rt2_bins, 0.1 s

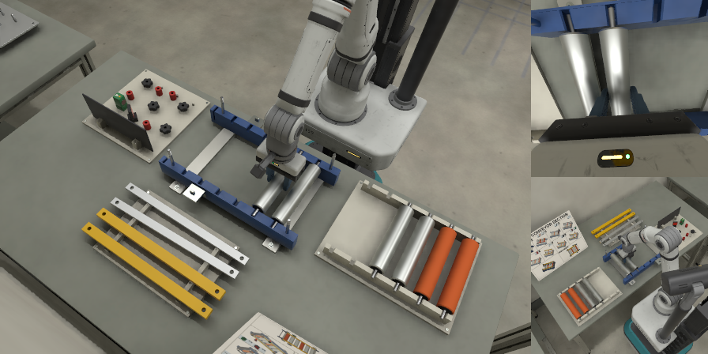R 439 11 882, 0 0 -100, 2 -100 0, 37. Base. Camera 910 269 1722, -46 -29 -84, -56 83 2

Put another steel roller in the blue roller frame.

0 128 128 126 128 128 128 192 128 128 128
